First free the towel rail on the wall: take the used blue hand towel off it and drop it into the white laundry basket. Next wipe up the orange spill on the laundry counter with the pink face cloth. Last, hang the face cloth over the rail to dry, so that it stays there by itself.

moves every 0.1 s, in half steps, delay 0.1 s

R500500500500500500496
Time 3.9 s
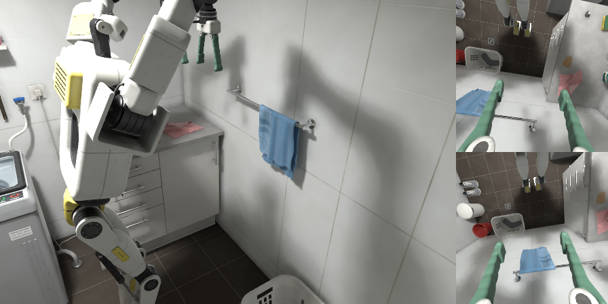C529 R483584570500600500446500584124e475512497 L443595641500600500446500584124e371518651

R504504501501494498500
R511510505500484494487e486492496
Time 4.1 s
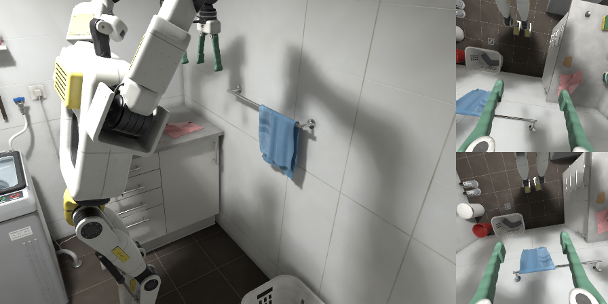C529 R483584570500600500445500584124e475511497 L443594641500600500446500584124e371518651

R520522510501470488500e483490495
R531532517501454482486
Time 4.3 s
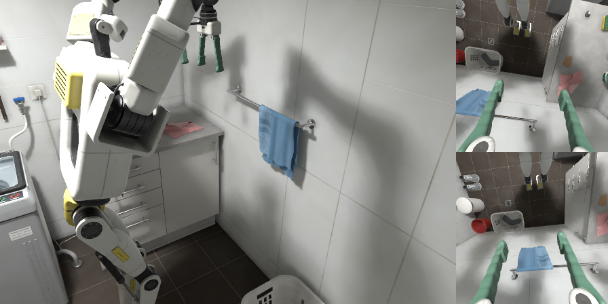C529 R485585571503600500439502579111e474511497 L443594641500600500446500584124e371518651

R542542520500438475500
R551548526502426469483
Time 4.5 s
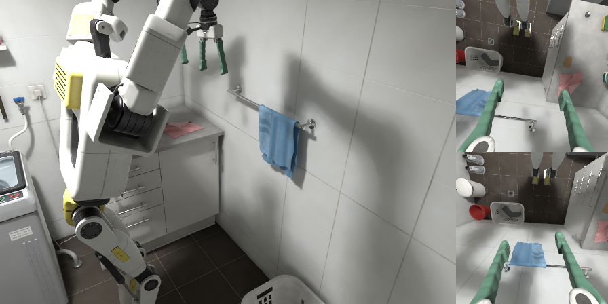C529 R488589573511599502425507565099e473511497 L443595641500600500446500584124e371518652

R555552527503420468500e535514485
R555554527501418467491e550524484
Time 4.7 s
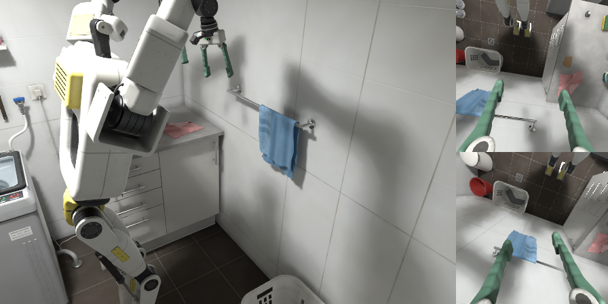C529 R494595576521598506410517541087e474511496 L443595642500600500446500584124e371518651

R555554527497420464500e555532494
R555554527492424461500e545530504
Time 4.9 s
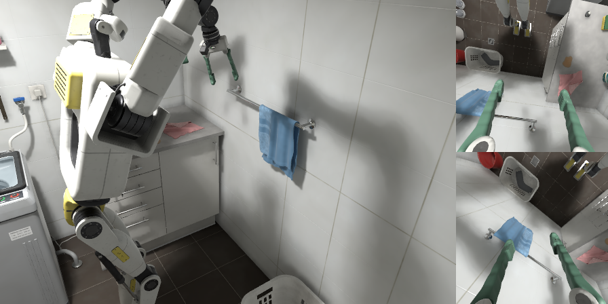C529 R500601579530594514405528512081e479514495 L443595641500600500446500584124e371518651

R556550530487426457500e538532514
R554552529481428454500e531532525
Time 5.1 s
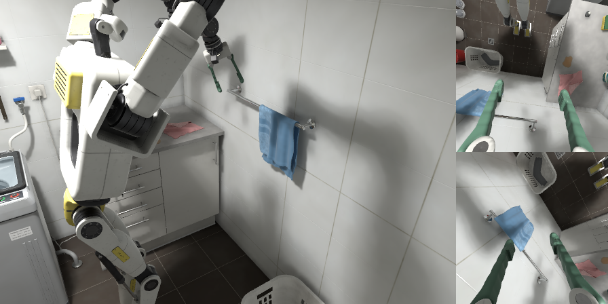C529 R506607582539590520411542484081e484517496 L443594641500600500446500584124e370518651

R555552527478430451500
R555550527476432450500e526530526
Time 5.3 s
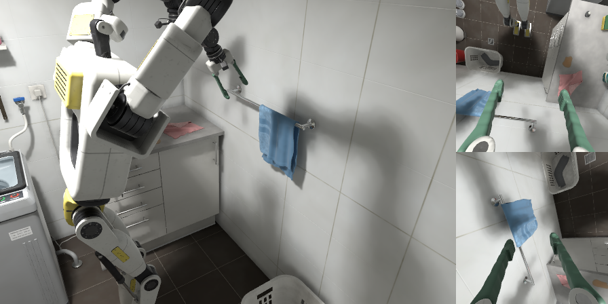C529 R512612585548584525427554458081e488521498 L443595641500600500446500584124e371518652

R553552527472434449500e533540532
R555554527471436447500e523538537
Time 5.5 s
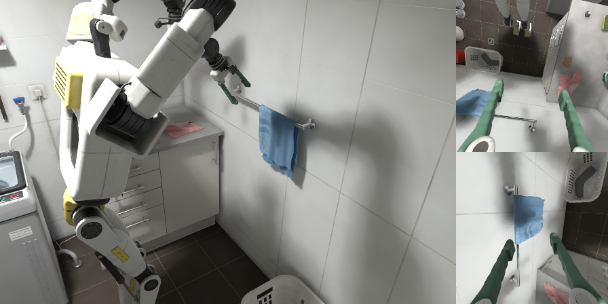C529 R518618588556577530451560437081e490524501 L443594641500600500446500584124e371518651

R555554527467442446500e510534548
R553552527462448442500e518550557
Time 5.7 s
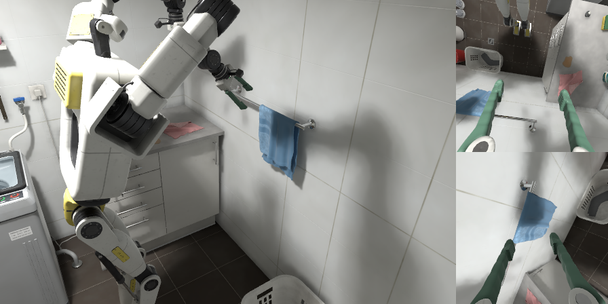C529 R524624591563569536480559422081e493528505 L443595641500600500446500584124e371518651

R552548529458450439500e516558564
R553552527459452437500e509558565
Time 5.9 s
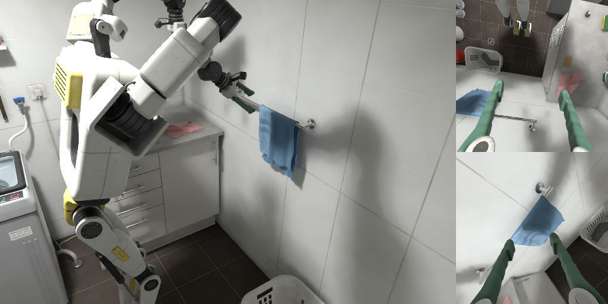C529 R529629594570561539508547412081e494533511 L443594641500600500446500584124e371518651

R550548524462456440500e523566552
R544542522467462447500e538576527
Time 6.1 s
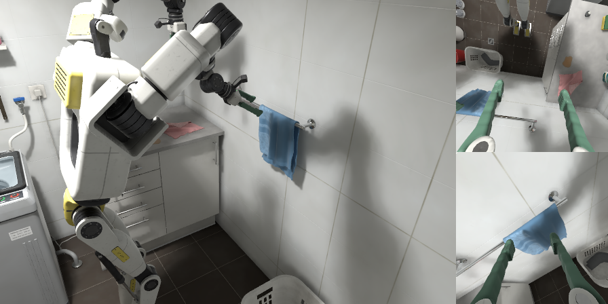C529 R535635597575550543533529410081e495539518 L443595642500600500446500584124e371518651

R535532518474472460500e546570506
R524522511483480472500e538558492
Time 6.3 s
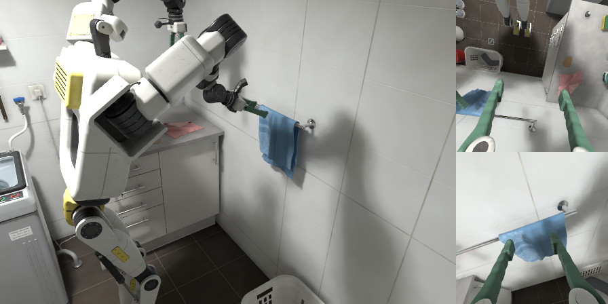C529 R539639599577542547548511413081e499547521 L443595642500600500446500584124e371518651

R514512504490488485500e524534488
Re510514492
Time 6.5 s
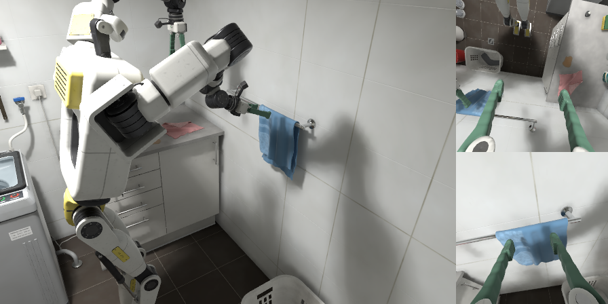C529 R542641600578538550553501415081e504553520 L443595641500600500446500584124e370518651

R499500502501500498500
hold
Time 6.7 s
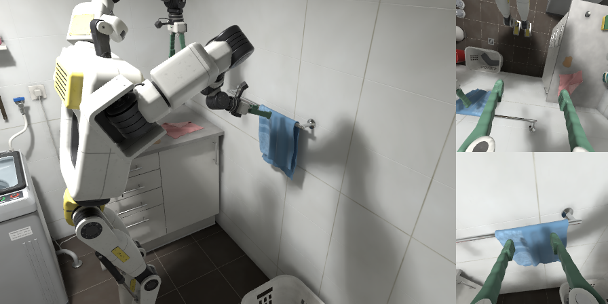C529 R542641600578538550554500416081e505555519 L443595641500600500446500584124e371518651

R500500500
R501500498
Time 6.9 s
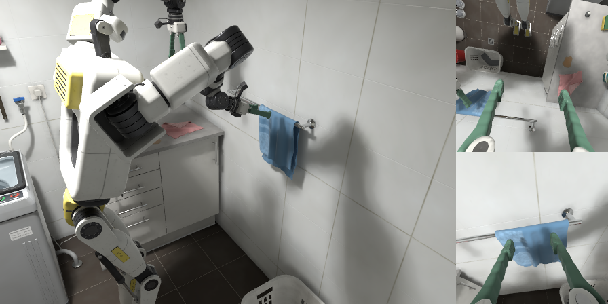C529 R542641600578537550554500416081e505555520 L443594641500600500446500584124e371518651

R506502502
R514506510e518516488
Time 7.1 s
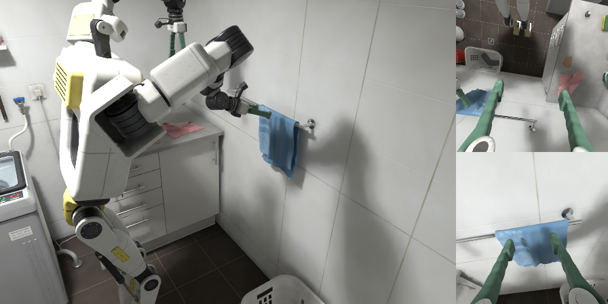C529 R542641600578537550554500416081e505555520 L443595641500600500446500584124e371518651

R530516520e530540479
R545524531e541552472
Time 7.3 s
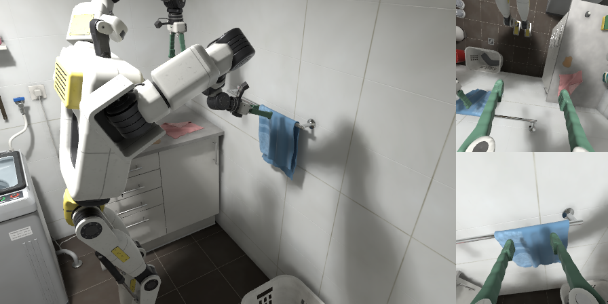C529 R544642602578537550554500416081e506557519 L443594641500600500446500584124e371518651

R551528533e533548478
R549524532502498501500e521534485
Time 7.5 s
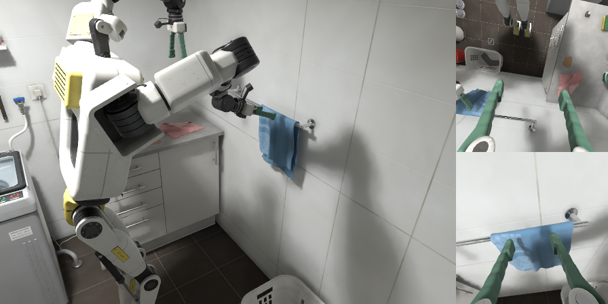C529 R549645605578538549554500416081e510562517 L443595641500600500446500584124e371518652

R540520527e518532486
R529512522e513526489
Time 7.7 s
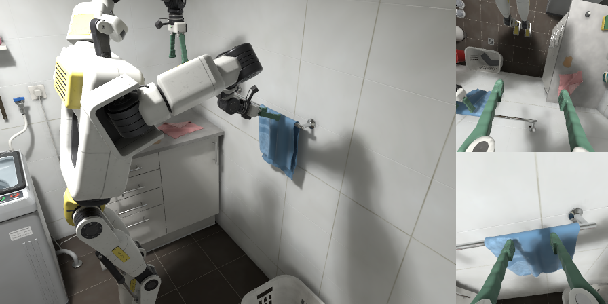C529 R554648609578538550554500416081e512567515 L444595641500600500446500584124e371518652

R519510513
R514504510
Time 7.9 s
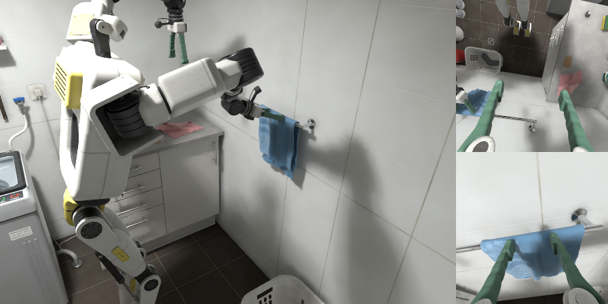C529 R557649611578538550554500416081e514570515 L443594641500600500446500584124e371518651

R507506504
hold
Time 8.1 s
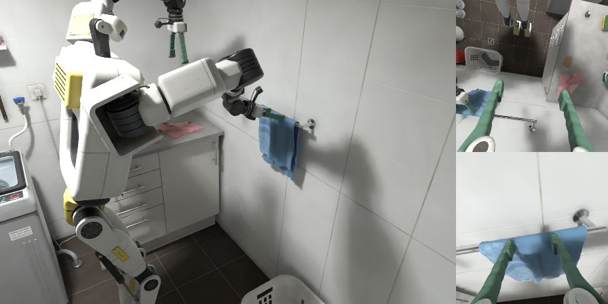C529 R558649612578537550554500416081e514571515 L443595641500600500446500584124e371518651

hold
hold
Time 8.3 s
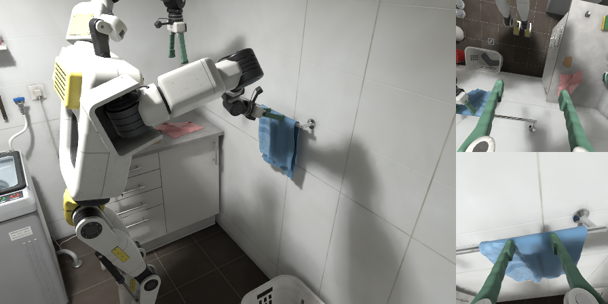C529 R558649612578537551554501416081e514571515 L443594641500600500446500584124e371518651

hold
R505504503
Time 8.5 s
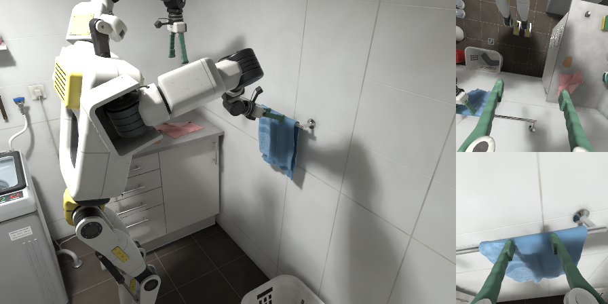C529 R558649612578537551554501416081e514570514 L443595641500600500446500584124e371518651

R509506506
hold
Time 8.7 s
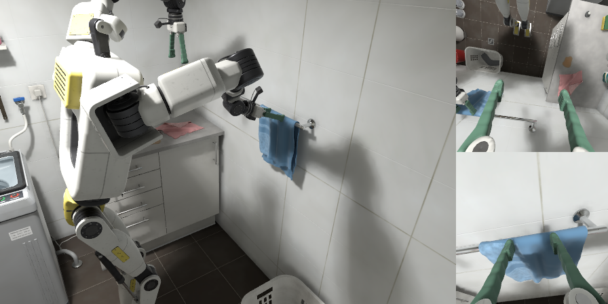C529 R558649612578537551554501416081e514571515 L443594641500600500446500584124e371518651

hold
hold
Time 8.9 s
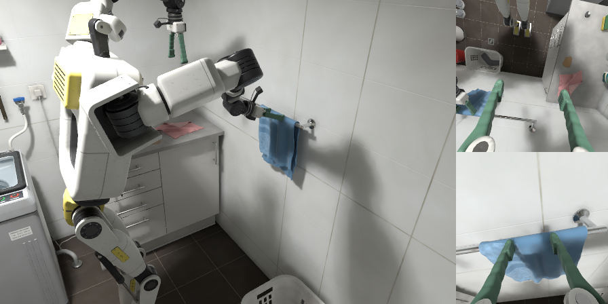C529 R558649612578537551554501416081e514571515 L443594641500600500446500584124e371518651

hold
R509506505500500500486
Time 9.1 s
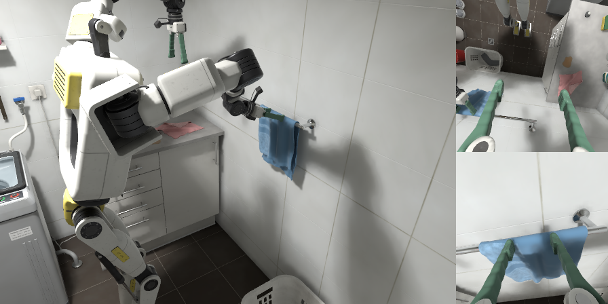C529 R558650612578537551554501416081e514571515 L443594641500600500446500584124e371518651

R509506505501500502490
R509506506501502502490
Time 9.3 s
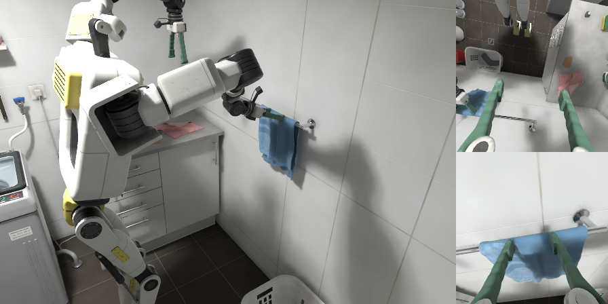C529 R558650612578537551554501416081e514571515 L443594641500600500446500584124e371518652

R509506505501502502490
R511506505502500501490
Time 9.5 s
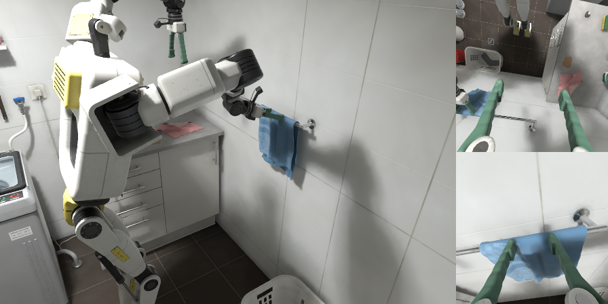C529 R558650612578537550554502416072e514571515 L443594641500600500446500584124e371518652

R512506503502500501490
R511506505501502502490
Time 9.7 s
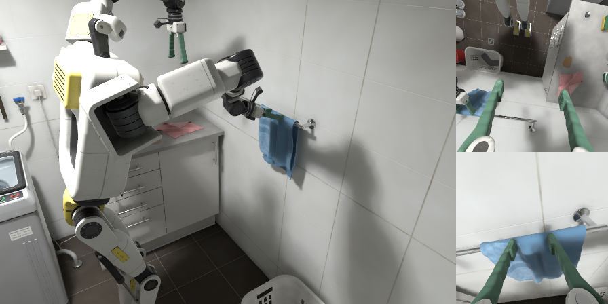C529 R558650612578537551554502416064e514571514 L443594641500600500446500584124e371518651

R511506505501502502490
R511504505501500502490
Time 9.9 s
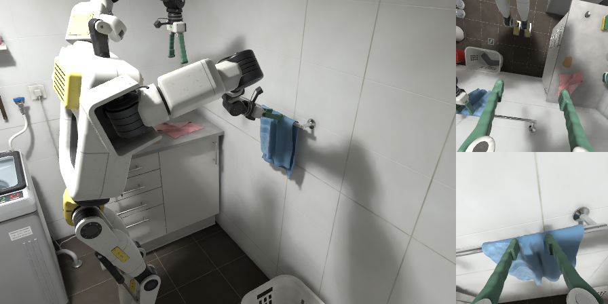C529 R558650612578537550553504415057e514572514 L443594641500600500446500584124e371518652

R511504505503500503490
R511504505504502501490
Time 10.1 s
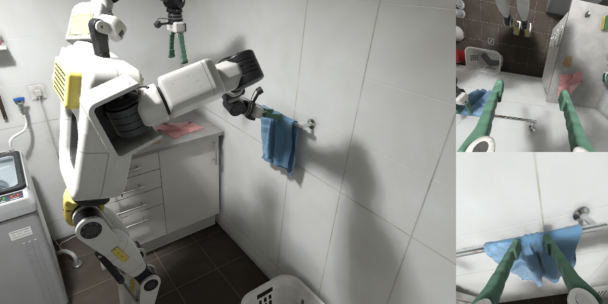C529 R558650612578538551553505415048e514572514 L443594641500600500446500584124e371518652

R509506505502502501490
R509506506501500502490
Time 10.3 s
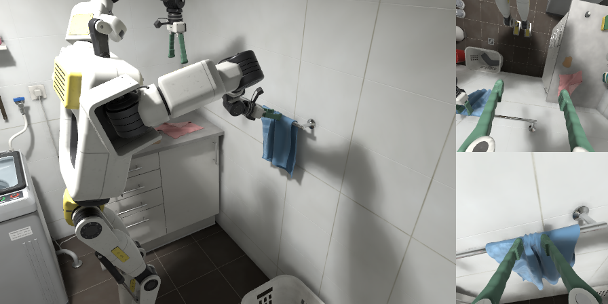C529 R558650612578537551552506415038e515572514 L443594641500600500446500584124e371518651

R509504506501500502490
R509504505502502501490
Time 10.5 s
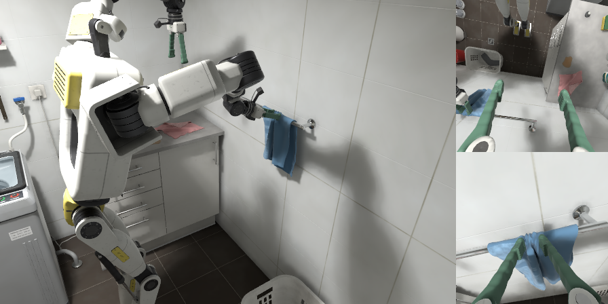C529 R558650612578538551552507415029e515572514 L443594641500600500446500584124e371518651

R507504504502502501490
R502496501501500502490
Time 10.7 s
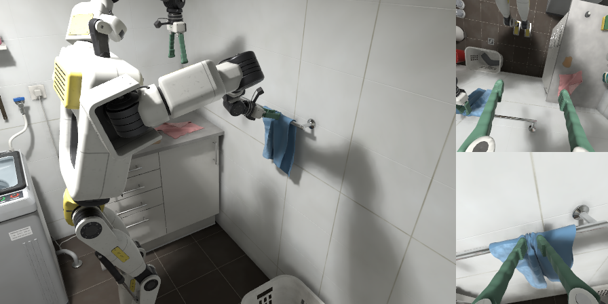C529 R559650612578537550552507415020e515572514 L443594641500600500446500584124e371518651

R497484497502500501491
R486464490500500500493
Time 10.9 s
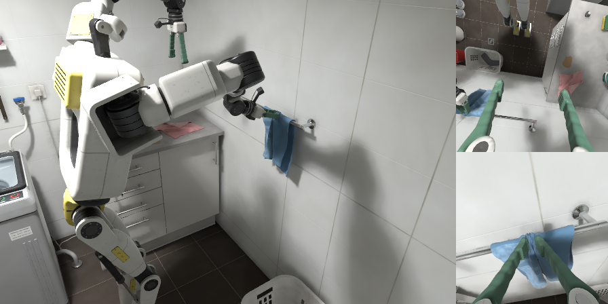C529 R559649612578538551552508415013e515572513 L443595641500600500446500584124e371518651

R473448484500500500494
R466438478500500500494e496462484
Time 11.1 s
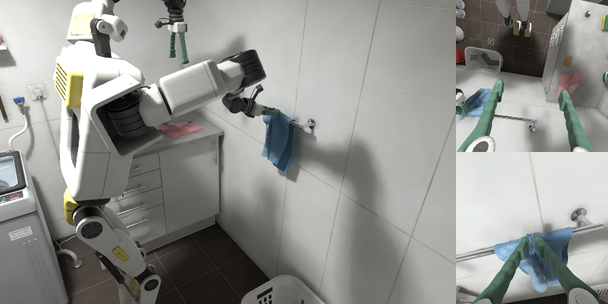C529 R557644610578538551552508415010e515570512 L444595642500600500446500584124e371518652

R462442471498500501495e493458486
R459446460492500506500e494454478
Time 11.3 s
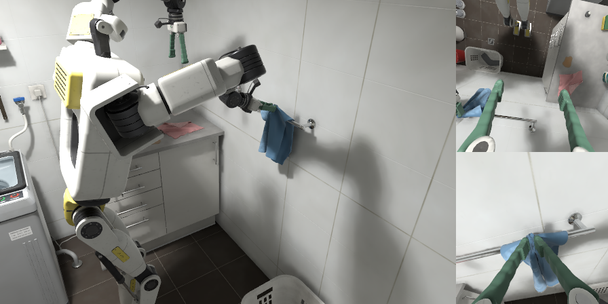C529 R553638608577538551552508415010e515566510 L443594641500600500446500584124e371518651

R454452446489500509500e491452471
R448456432484498512500e491440458
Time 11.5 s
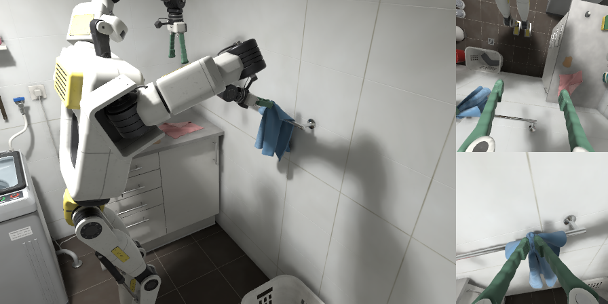C529 R548632603576541550552507415010e515562507 L443595642500600500446500584124e371518651

R444462425481498516500e479422457
R442466424481498518500e468412456
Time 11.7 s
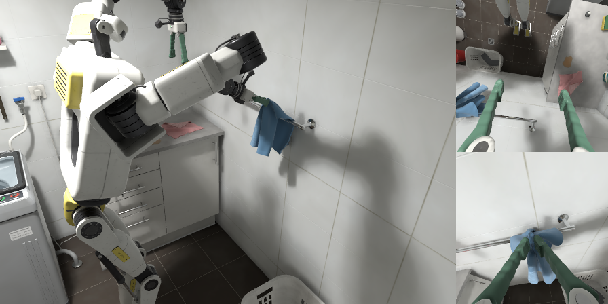C529 R542628595573548549554505416010e514555502 L443594642500600500446500584124e371518651

R447470430481498518500e459410454
R459480445484498514500e464432463
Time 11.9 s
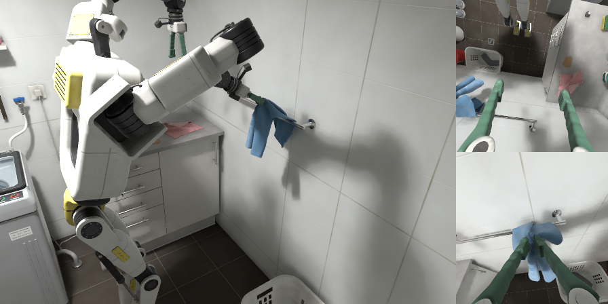C529 R536624587569555547554503416010e511546497 L443594641500600500446500584124e371518651

R474488464489500509500
R490494483
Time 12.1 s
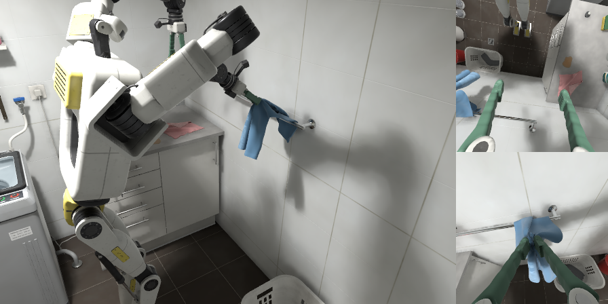C529 R532622582567560544555501416010e507538492 L443595641500600500446500584124e371518652

R497498495498500501500
hold
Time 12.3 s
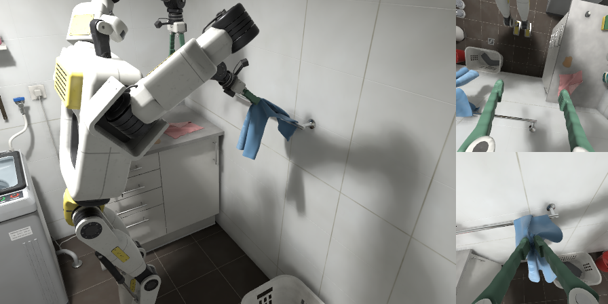C529 R531621580566561543554501416010e506537491 L443594641500600500446500584124e371518651

R500500500498500499500
hold
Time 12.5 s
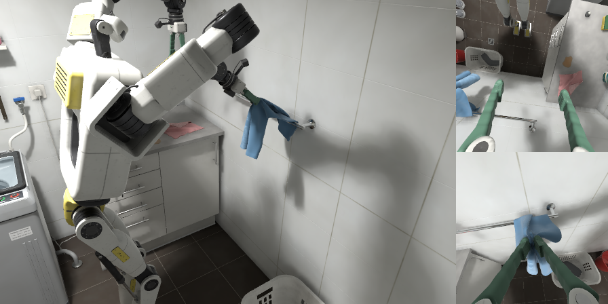C529 R531621580566561543554501416010e506537490 L443595641500600500446500584124e371518651

hold
R502508492
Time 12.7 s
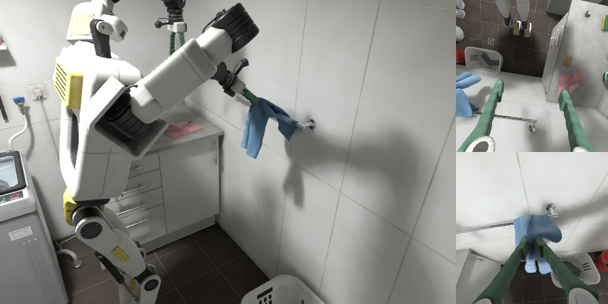C529 R531621580566562543554500416010e506536491 L443594641500600500446500584124e371518651

R505518483
R510530470
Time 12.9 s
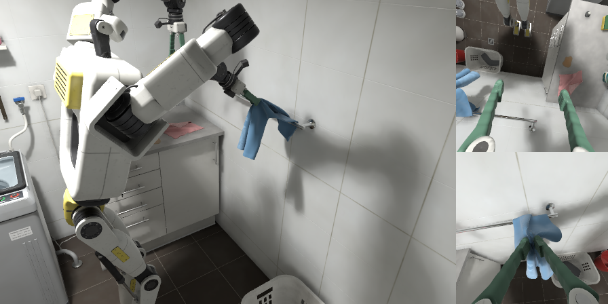C529 R532623579566562543554500416010e506537490 L443594641500600500446500584124e371518651

R516540457
R520554443
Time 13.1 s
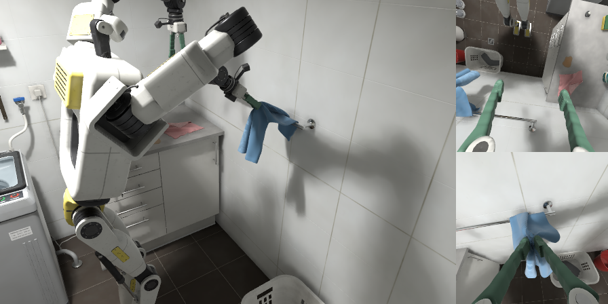C529 R533626576566562543554500416010e508539488 L443595642500600500446500584124e371518651

R521566431e534542451
R525572424e537550440
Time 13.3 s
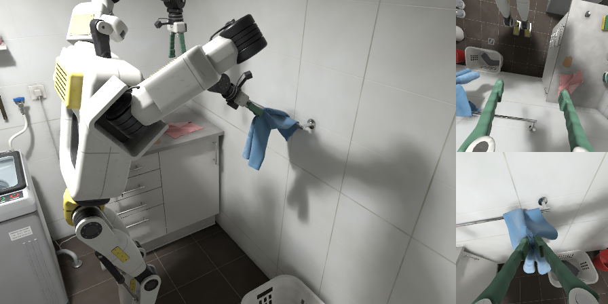C529 R535633569566562543554500416010e511543484 L443595641500600500446500584124e371518652

R525574422e536560427
R523580421e540586413
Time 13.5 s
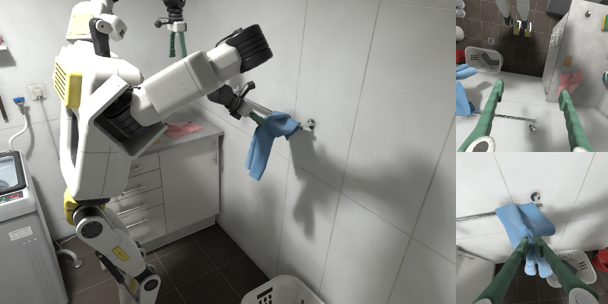C529 R538641561566562543554500416010e515548477 L443595641500600500446500584124e370518651

R526568426e533598395
R525574424e519602383
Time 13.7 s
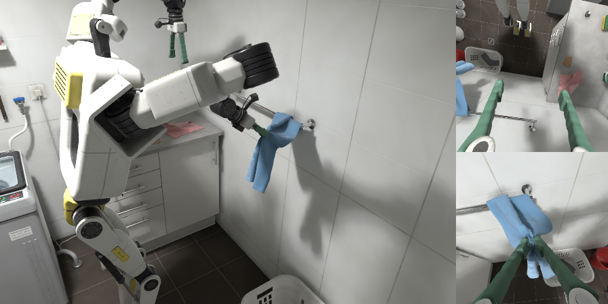C529 R541649552566562543554500416010e519557468 L443594642500600500446500584124e371518652

R524580426e505600373
R527580433499502502500e490598377
